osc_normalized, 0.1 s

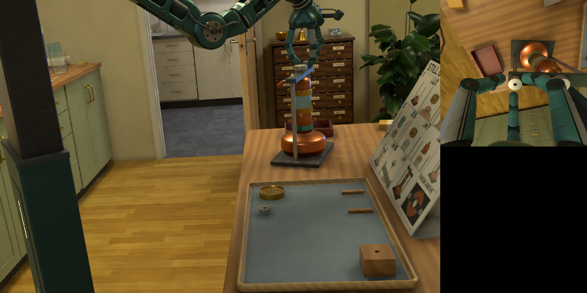R 651 -51 262, 0 1 -100, -99 -13 0, 35, tips 0 -26 152, 22 13 152, -23 13 152. Base. Camera -284 -1184 484, 46 83 -30, 86 -50 -9

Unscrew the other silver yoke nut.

[0.000, 0.000, 0.000, 0.000, 0.000, 0.000, 0.56, 0.000, 0.017, 0.000, -0.012, -0.006, 0.000, 0.009, -0.005, 0.000, 0.000, 0.000, 0.000]
